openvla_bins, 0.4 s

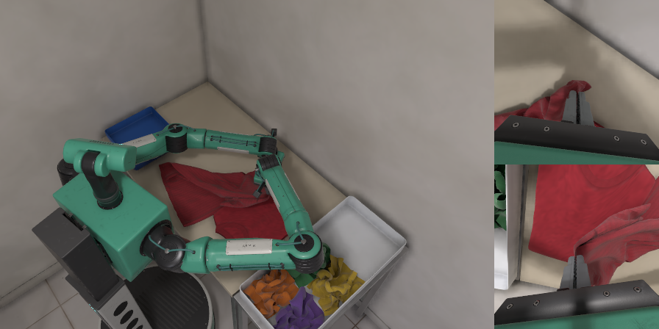R 91 108 1621, 7 50 87, -94 -26 22, 2. L 118 -14 1831, 17 27 95, 90 34 -26, 3. Base. Camera 1543, 0 -61 -79

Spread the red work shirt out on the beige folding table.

117 111 115 131 131 124 5 104 91 97 127 128 123 0 128 128 128
